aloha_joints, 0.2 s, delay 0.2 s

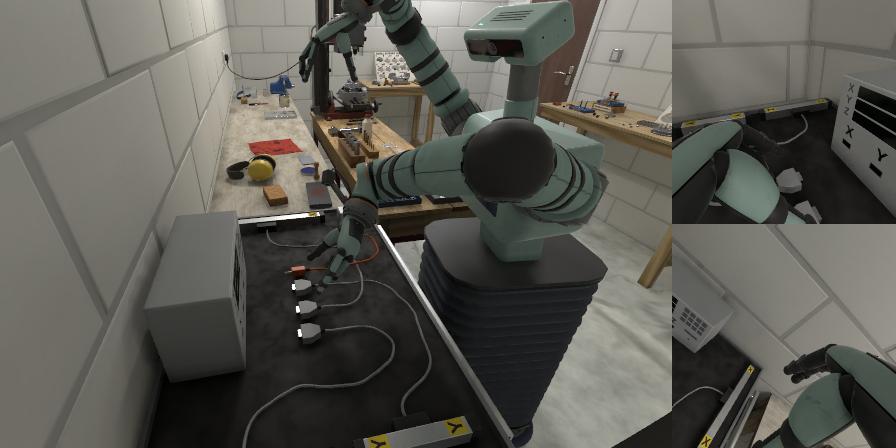R joints 147 45 -87 79 -110 109 -150, 467 -9 365, 0 0 -100, 100 0 0, 81, tips 13 -10 103, 18 89 104, 3 89 105. L joints 118 64 -109 124 109 -127 -121, 511 268 89, 69 9 -72, 13 -99 0, 55, tips 13 7 104, 13 -85 105, 5 -37 63. Torso joints 231. Base. Camera 519 741 468, -8 -86 -51, -100 8 1
[2.067, 1.117, -1.909, 2.165, 1.902, -2.213, -2.109, 0.68, 0.013, 0.007, 0.104, 0.013, -0.085, 0.105, 0.005, -0.037, 0.063, 2.559, 0.787, -1.520, 1.387, -1.920, 1.900, -2.613, 1.00, 0.013, -0.010, 0.103, 0.018, 0.089, 0.104, 0.003, 0.089, 0.105, 0.231, 0.000, 0.000, 0.000]

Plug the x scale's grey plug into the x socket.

[2.001, 1.102, -1.891, 2.113, 1.870, -2.176, -2.176, 0.38, 0.013, -0.011, 0.105, 0.013, -0.071, 0.105, 0.006, -0.036, 0.063, 2.559, 0.786, -1.521, 1.386, -1.920, 1.901, -2.613, 1.00, 0.013, -0.010, 0.103, 0.018, 0.089, 0.104, 0.003, 0.089, 0.105, 0.231, 0.000, 0.000, 0.000]
